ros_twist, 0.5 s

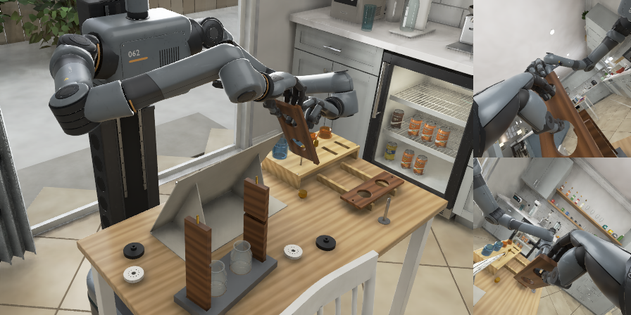R 534 114 452, -5 50 -87, -9 86 50, 31, tips 17 23 123, 26 70 124, 6 71 125, -15 70 121. L 533 171 372, 10 -86 -50, -6 50 -87, 53, tips 16 -12 124, 27 -81 125, 6 -82 125, -14 -43 56. Base. Camera 1259 -703 937, -64 58 -51, 66 75 3

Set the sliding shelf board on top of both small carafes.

right_twist: {linear: {x: 0.001, y: 0.000, z: -0.001}, angular: {x: 0.00, y: 0.00, z: 0.00}}
right_gripper: {position: 0.015}
right_thumb: {thumb_x: 0.000, thumb_y: 0.014, thumb_z: 0.000}
right_index: {index_x: -0.001, index_y: -0.014, index_z: 0.000}
right_middle: {middle_x: 0.000, middle_y: -0.018, middle_z: 0.000}
right_ring: {ring_x: 0.004, ring_y: -0.021, ring_z: -0.001}
left_twist: {linear: {x: 0.000, y: 0.000, z: 0.000}, angular: {x: 0.00, y: 0.00, z: 0.00}}
left_gripper: {position: 0.038}
left_thumb: {thumb_x: 0.000, thumb_y: 0.000, thumb_z: 0.000}
left_index: {index_x: 0.000, index_y: 0.000, index_z: 0.000}
left_middle: {middle_x: 0.000, middle_y: 0.000, middle_z: 0.000}
left_ring: {ring_x: 0.000, ring_y: 0.000, ring_z: 0.000}
cmd_vel: {linear: {x: 0.000, y: 0.000}, angular: {z: 0.000}}
